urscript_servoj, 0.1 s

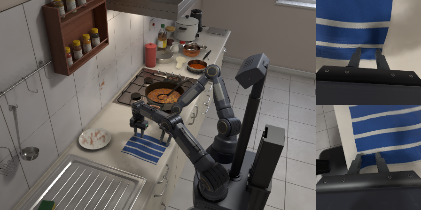R joints 36 38 40 118 -20 26 -67, 421 -104 17, 11 57 -82, 98 -19 1, 36. L joints -35 80 -17 34 -1 77 115, 597 -113 13, 0 0 -100, 99 -10 0, 36. Torso joints 539. Camera 5 1190 1296, 27 -76 -59, -93 -36 3
servoj([0.6199, 0.6702, 0.6932, 2.0592, -0.3434, 0.4542, -1.1663]) # right
rq_move(173) # right
servoj([-0.6081, 1.4024, -0.2958, 0.5879, -0.0091, 1.3403, 2.0013]) # left
rq_move(173) # left
set_torso([0.539])

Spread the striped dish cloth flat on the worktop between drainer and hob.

servoj([0.6371, 0.6280, 0.7269, 2.0660, -0.3175, 0.4958, -1.1651]) # right
rq_move(171) # right
servoj([-0.6073, 1.3898, -0.2976, 0.5719, -0.0109, 1.3690, 1.9972]) # left
rq_move(171) # left
